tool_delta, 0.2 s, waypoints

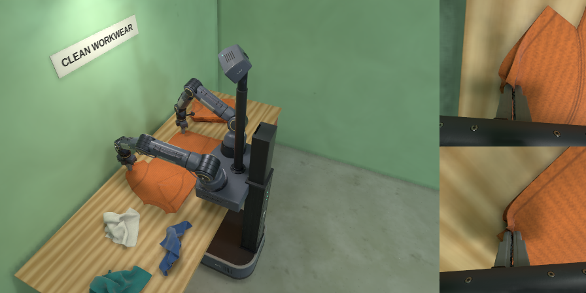R -282 1368 1645, 0 100 1, 46 1 -89, 2. L -592 1359 1264, 0 100 0, 95 1 -30, 2. Base. Camera 2184, 0 68 73, 100 1 0

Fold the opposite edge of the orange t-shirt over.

R500502490501500491498 L498506472501500502498 B500500500
